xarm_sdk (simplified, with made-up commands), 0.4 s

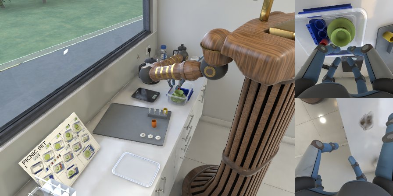R 695 -538 169, -1 2 -100, 85 -53 -2, 53, tips 0 -37 179, 146 0 158, 0 36 179, -146 0 157. L 634 -43 148, 16 6 -99, -92 36 -13, 38, tips 0 29 179, 29 0 179, 0 -29 179, -29 0 179. Base. Camera -478 1032 1102, 67 -47 -57, -59 -81 -2
right.set_servo_cartesian([694.9, -537.5, 168.8, -178.9, -0.5, 57.9])
right.set_gripper_position(231)
right.move_thumb(0.0, -36.8, 178.8)
right.move_index(145.6, 0.1, 157.8)
right.move_middle(0.4, 36.0, 179.1)
right.move_ring(-145.9, 0.0, 157.4)
left.set_servo_cartesian([634.0, -43.1, 148.3, -172.5, 6.4, -110.4])
left.set_gripper_position(165)
left.move_thumb(0.0, 28.8, 179.1)
left.move_index(29.0, 0.2, 179.2)
left.move_middle(0.2, -28.8, 179.0)
left.move_ring(-28.9, 0.0, 179.1)
base.move(0.0, 0.0, 0.0)

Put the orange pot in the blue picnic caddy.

right.set_servo_cartesian([694.7, -538.5, 168.3, -178.9, -0.5, 57.9])
right.set_gripper_position(232)
right.move_thumb(0.0, -37.1, 178.8)
right.move_index(146.3, 0.1, 157.9)
right.move_middle(0.4, 36.4, 179.3)
right.move_ring(-146.3, -0.1, 157.1)
left.set_servo_cartesian([589.7, 51.3, 139.0, -173.7, 0.7, -114.8])
left.set_gripper_position(168)
left.move_index(28.9, 0.2, 179.2)
left.move_middle(0.2, -29.7, 179.0)
left.move_ring(-28.8, 0.0, 179.1)
base.move(-0.1, 0.1, 0.0)
